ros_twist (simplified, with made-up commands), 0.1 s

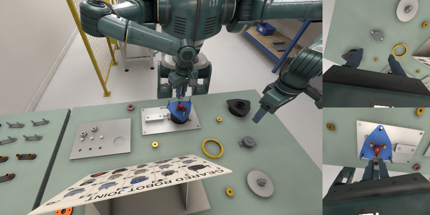R 350 -54 141, 1 -1 -100, 50 -87 1, 16. L 490 234 186, -1 1 -100, 50 -86 -1, 73. Base. Camera 825 -118 605, -65 -3 -76, -4 100 -1

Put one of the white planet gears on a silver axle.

right_twist: {linear: {x: -0.004, y: -0.001, z: -0.029}, angular: {x: 0.00, y: 0.00, z: 0.00}}
right_gripper: {position: 0.008}
left_twist: {linear: {x: 0.000, y: 0.000, z: 0.000}, angular: {x: 0.00, y: 0.00, z: 0.00}}
left_gripper: {position: 0.073}
cmd_vel: {linear: {x: 0.000, y: 0.000}, angular: {z: 0.00}}
